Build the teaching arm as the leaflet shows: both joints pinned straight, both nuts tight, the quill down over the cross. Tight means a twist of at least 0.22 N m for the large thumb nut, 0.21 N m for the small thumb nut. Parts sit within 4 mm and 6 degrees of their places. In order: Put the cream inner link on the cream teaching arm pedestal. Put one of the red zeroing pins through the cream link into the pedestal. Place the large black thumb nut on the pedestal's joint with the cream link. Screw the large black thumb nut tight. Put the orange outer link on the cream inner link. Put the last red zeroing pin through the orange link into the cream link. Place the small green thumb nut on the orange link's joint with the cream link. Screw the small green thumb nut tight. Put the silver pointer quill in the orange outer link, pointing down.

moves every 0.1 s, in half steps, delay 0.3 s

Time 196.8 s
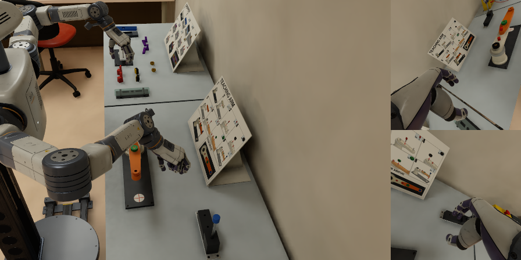C541 R492722456499600501600501495046t515516624i524578625m507577625r490540566l478539559e436650382 L426703604500600500409500540065t515493625i524413626m507413626r490459566l478461560e325671624

R561496437500464500500
R560496435501462498500
R561496437501462498500
R561494437499464498500
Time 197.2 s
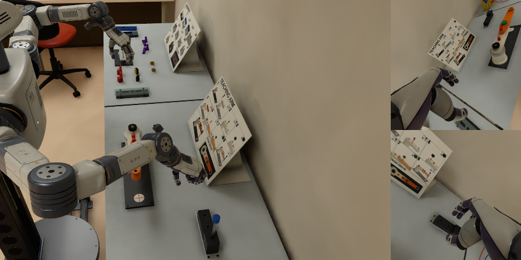C541 R507722441499600500597501526046t515516624i524578625m507577625r490540566l478539559e430654373 L426703604500600500409500540065t515493625i524413626m507413626r490459566l478461560e325671624

R563496436498462501500
R559504437500464500500
R548524451499472498500
R532540466499482498500
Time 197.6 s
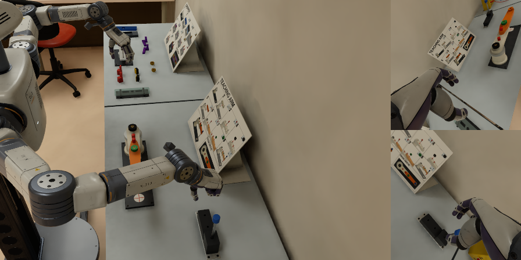C541 R520720427499600500586501551046t515516624i524578625m507577625r490540566l478539559e430659372 L426703604500600500409500540065t515493625i524413626m507413626r490459566l478461560e325671624

R514530483
R505510494
hold
hold
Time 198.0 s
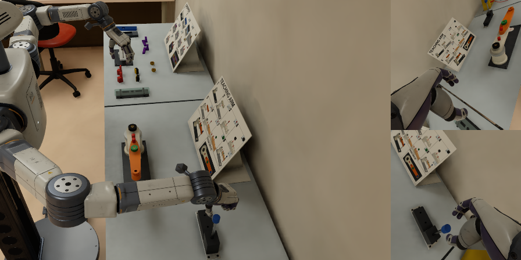C541 R529726417499600500575501566046t515516624i524578625m507577625r490540566l478539559e435666376 L427703604500600500409500540065t515493625i524413626m507413626r490459566l478461560e325671624

R498524501e498498501
R496546501498500499500e500508500
R496546501
R498534499
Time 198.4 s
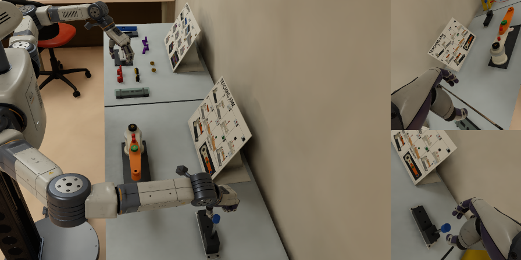C541 R529726417499600500575500566046t515516624i524578625m507577625r490540566l478539559e435667377 L426703604500600500409500540065t515493625i524413626m507413626r490459566l478461560e325671624

R499518498
R500506500
hold
hold
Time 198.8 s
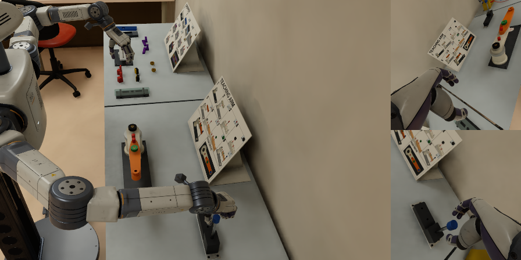C541 R529735417500600499575501566046t515516624i524578625m507577625r490540566l478539559e436670377 L426703604500600500409500540065t515493625i524413626m507413626r490459566l478461560e325671624

Rt500505500i500495500m500495500
hold
Rt500505500i500495500m500495500
Rt500504500i500496500m500496500
Rt500504500i500496500m500496500
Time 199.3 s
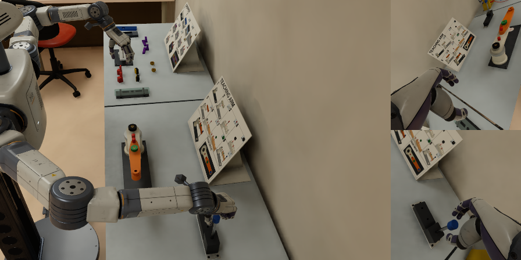C541 R529736417500600499575501566041t515519624i524575625m506574625r490540566l478539559e436670377 L426703604500600500409500540065t515493625i524413626m507413626r490459566l478461560e325671624

Rt500504500i500496500m500496500
Rt500504500i500496500m500496500
Rt500504500i500496500m500496500
Rt500504500i500496500m500496500
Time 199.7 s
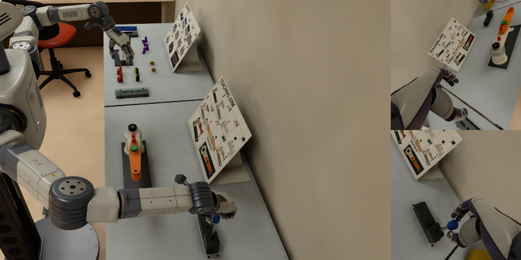C541 R529736417500600499575501566030t515524624i524569625m506569625r490540566l478539559e436670377 L426703604500600500409500540065t515493625i524413626m507413626r490459566l478461560e325671624

Rt500504500i500496500m500495500
Rt500504500i500496500m500495500
Rt500499500i500496500m500501500
Rm500501500
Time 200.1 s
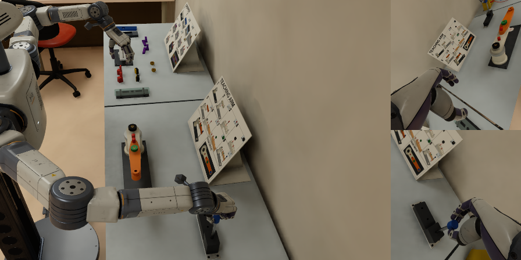C541 R529736417500600499575501566021t515529624i524564625m506564625r490540566l478539559e436670377 L426703604500600500409500540065t515493625i524413626m507413626r490459566l478461560e325671624

R500494500t500506498i499499499m500497499
R501484502t501512497i499498499m500494498r500501498l501501498
R501466502t501509498i499499499m500496499r500500497
R501452502t501508498i499497499r500500497l501500497
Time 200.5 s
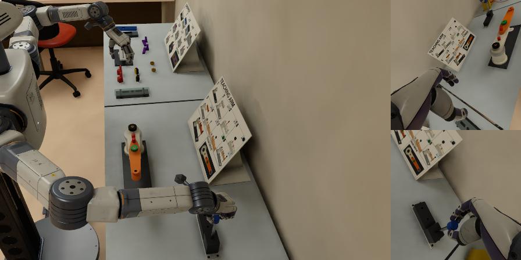C541 R529736417500600499575501566020t515527625i524561626m506563625r490540566l478539559e436670377 L426703604500600500409500540065t515493625i524413626m507413626r490459566l478461560e325671624

R502442501t500508498m499495498r500500497l500500498
R502438501t500509498r500500497l500500498e498474501
R502438501i500496499r500500497l500500498e499470502
R502442499r500500497l501501498e499474502
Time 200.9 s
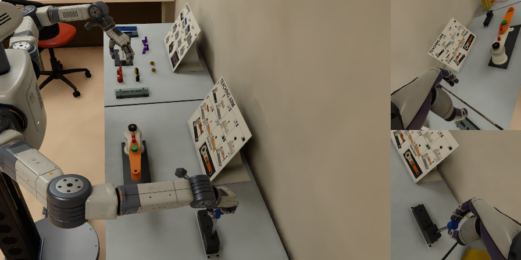C541 R529728418500600499575501566017t515530624i523562625m507562625r490540563l479539557e435668377 L426703604500600500409500540065t515493625i524413626m507413626r490459566l478461560e325671624

R502464499l501501498
R502486499t500509498r500501497l500501498
Rl500500498
Rt500510498m500494498l500501498
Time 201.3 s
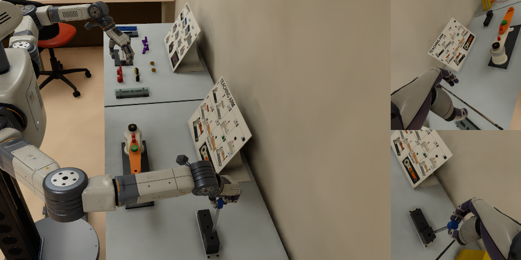C541 R530715418500600499575500566017t515530624i524562625m506562625r490540559l479540554e435662377 L426703604500600500409500540065t515493625i524413626m507413626r490459566l478461560e325671624

Rr499501499l500501499
Rt500510497i499496499
R481494514r499502499
R451482539
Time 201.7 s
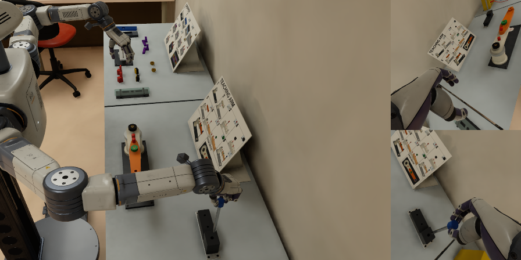C541 R530714418500600499575501566017t515530625i524562625m506562625r490541557l479541551e435662377 L426703604500600500409500540065t515493625i524413626m507413626r490459566l478461560e325671624

R426470553t500511497i499495499
R415464558501500498500m500493497
R414464556e458474469
R418464555e464478475
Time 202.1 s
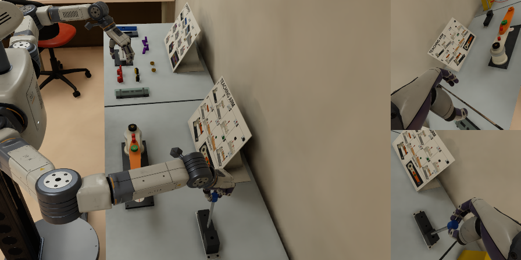C541 R525713421500600499575501566017t515531624i524562625m506562625r490543556l478542551e432660374 L427703604500600500409500540065t515493625i524413626m507413626r490459566l478461560e325671624

R419464557e472484481
R419464559e478482488
R417462559500500500500
R417462557
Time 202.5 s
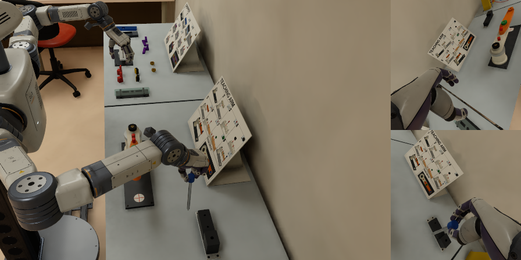C541 R504704435501600500576499566016t515531624i524562625m506562625r490543556l478542551e423655367 L426703604500600500409500540065t515493625i524413626m507413626r490459566l478461560e325671624

R419466557
R419470557
R417470557500500500500
R417466557e499468511
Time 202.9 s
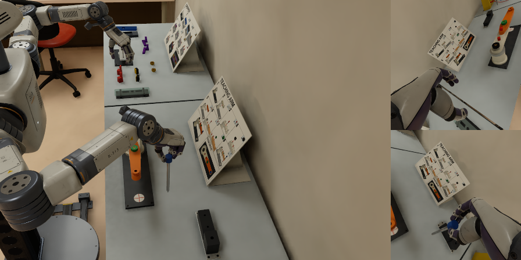C541 R486696447502600499576499565016t515531624i524562625m506562625r490543556l478542551e419652364 L426703604500600500409500540065t515493625i524413626m507413626r490459566l478461560e325671624

R416470556e502464514
R416480554500498500500e505468517
R437502541e506478515
R470526519
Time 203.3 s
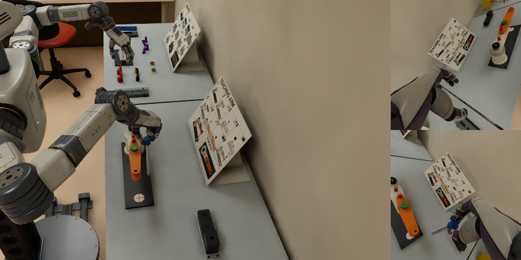C541 R468689459503600499576498565016t515531624i524562625m506562625r490543556l478542551e418647365 L426703604500600500409500540065t515493625i524413626m507413626r490459566l478461560e325671624

R493530504
hold
hold
hold
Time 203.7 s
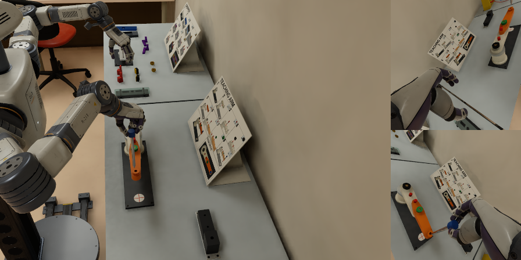C541 R457691466503600499575498566016t515531624i524562625m506562625r490543556l478542551e419643368 L426703604500600500409500540065t515493625i524413626m507413626r490459566l478461560e325671624

hold
R504508501502500501500
R508516500506500500500
R506520500
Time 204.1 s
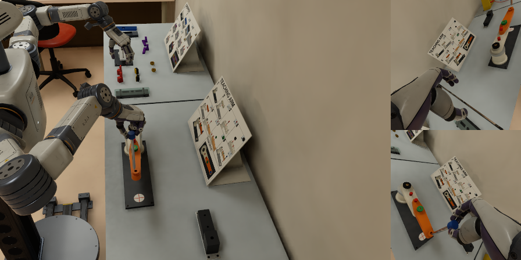C541 R457692466503600499575498566016t515531624i524562625m506562625r490543556l478542551e419644368 L426703604500600500409500540065t515493625i524413626m507413626r490459566l478461560e325671624

R502522499
R501524502
R499526502
R501526502
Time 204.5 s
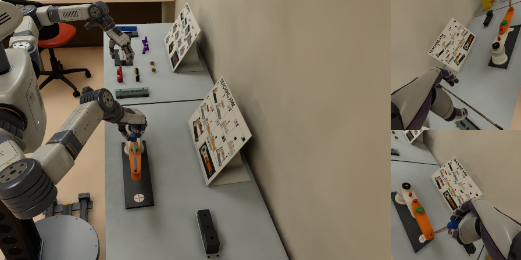C541 R458695466503600502575497566016t515531624i524562625m506562625r490543556l478542551e419646367 L427703604500600500409500540065t515493625i524413626m507413626r490459566l478461560e325671624

R502522501
R501514502
hold
hold
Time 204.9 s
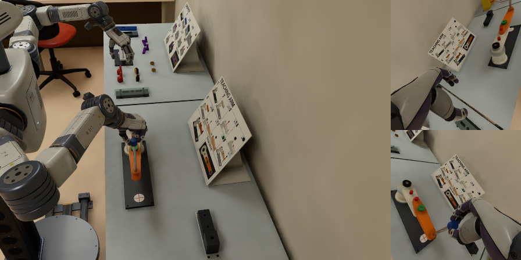C541 R458701467503600502575497566015t515531624i523561625m506562625r489543556l478542551e420648367 L426703604500600500409500540065t515493625i524413626m507413626r490459566l478461560e325671624

R500498500
hold
hold
hold
R501514496502500501500
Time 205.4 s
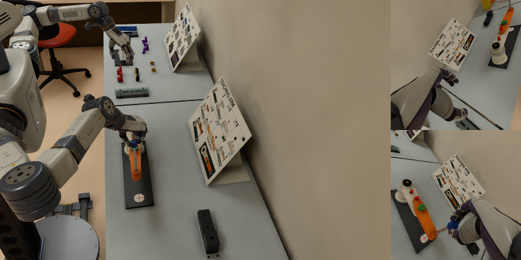C541 R458702467503600502575497566016t515531624i524561625m506562625r489543556l478542551e421648367 L426703604500600500409500540065t515493625i524413626m507413626r490459566l478461560e325671624

R500532494503500503500
R499546496e503514495
R500552500502500501500e506512500
R500558500
R500560500
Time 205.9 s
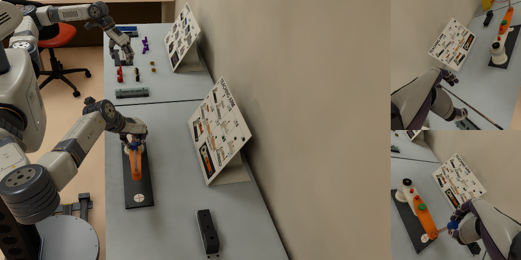C541 R458705466501600503575497566016t515531624i524561625m506562625r489543556l478542551e421650366 L426703604500600500409500540065t515493625i524413626m507413626r490459566l478461560e325671624

R500562500
R499562498
R499554498
R500544500
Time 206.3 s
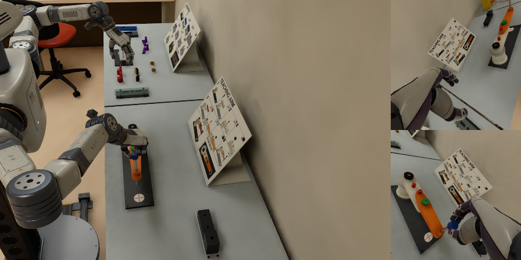C541 R458718466501600504575497566016t515531624i524561625m506562625r489543556l478542551e423654367 L426703604500600500409500540065t515493625i524413626m507413626r490459566l478461560e325671624

R498534501
R498524501
R498512499
hold
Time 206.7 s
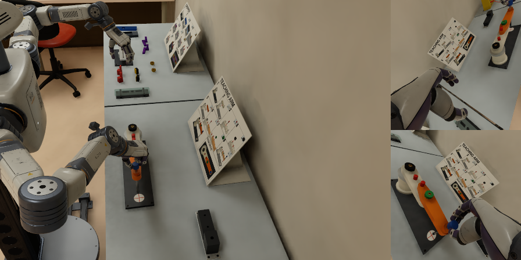C541 R458729466501600504575497566016t515531624i524561625m506562625r489543556l478542551e425660368 L426703604500600500409500540065t515493625i524413626m507413626r490459566l478461560e325671624

hold
R500500500
Rt501514496i499493498m500491497
Rt502522493i498489496m499487495r500500501
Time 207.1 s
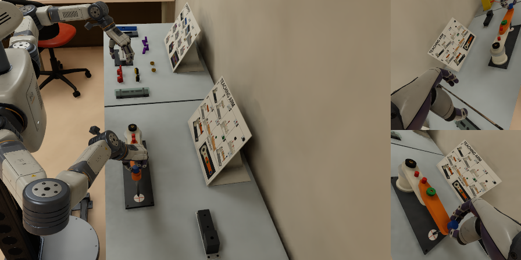C541 R458733466501600504575496566016t515531624i524561625m506562625r489543556l478542551e426662368 L426703604500600500409500540065t515493625i524413626m507413626r490459566l478461560e325671624

Rt502525491i498488495m499486494
R502500499
R504500501r500500499e504492505
R506502500
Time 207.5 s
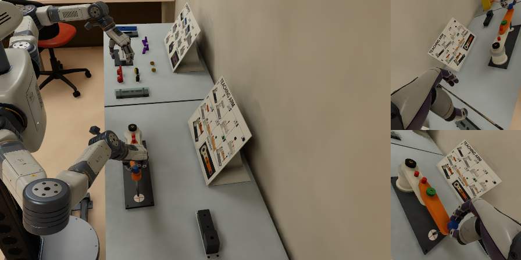C541 R458733466501600504575496566015t515531624i523561625m506562625r489543556l478542551e426662368 L426703604500600500409500540065t515493625i524413626m507413626r490459566l478461560e325671624

R509500502
R511500501
R511500501
R511502501
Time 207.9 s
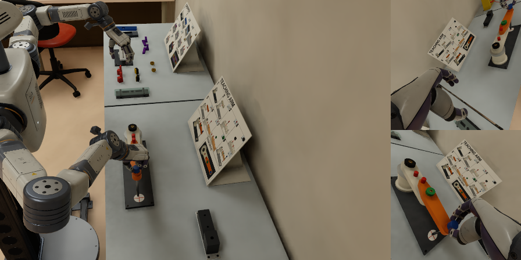C541 R459733466501600504575497566015t515531624i524560625m505561625r490543556l478542551e427661369 L426703604500600500409500540065t515493625i524413626m507413626r490459566l478461560e325671624

hold
hold
hold
Rt500513496i499495498m500494497
